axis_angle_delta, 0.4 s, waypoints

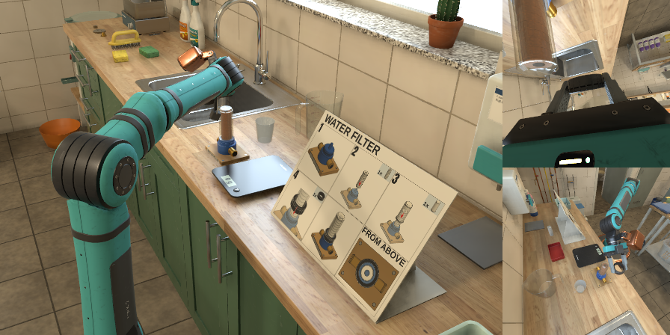R 574 529 177, 17 80 -58, -98 21 0, 58. Base. Camera -93 -766 771, 47 73 -50, 84 -54 0

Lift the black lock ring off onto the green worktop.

position: -2.1 3.9 -1.0; rotation: -0.01 -0.01 -1.00 28.8; gripper: 4.8
